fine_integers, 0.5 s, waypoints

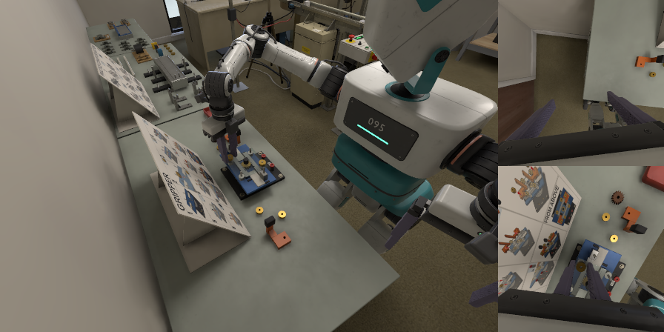R 468 -268 96, 0 0 -100, -97 -24 0, 29. L 346 293 207, 0 0 -100, 23 -97 0, 128. Base. Camera 684 266 651, -32 -60 -73, -85 52 -5
46758,-26787,9621,-24691,19398,12,2870,34593,29302,20708,-31199,-3623,-37,12800,0,0,0

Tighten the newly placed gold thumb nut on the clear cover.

46791,-26748,9714,-31295,2414,18,2869,34589,29303,20710,-31199,-3624,-41,12800,-13,-3,1
